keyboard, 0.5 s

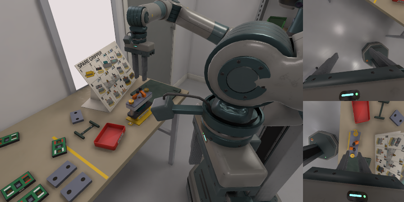R -54 376 717, 0 100 1, -83 0 56, 34. L 97 329 161, 0 100 0, -3 0 100, 128. Base. Camera 604, 0 59 81, 100 1 0

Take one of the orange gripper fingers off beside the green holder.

R> a2 f41 s2 k1 q1
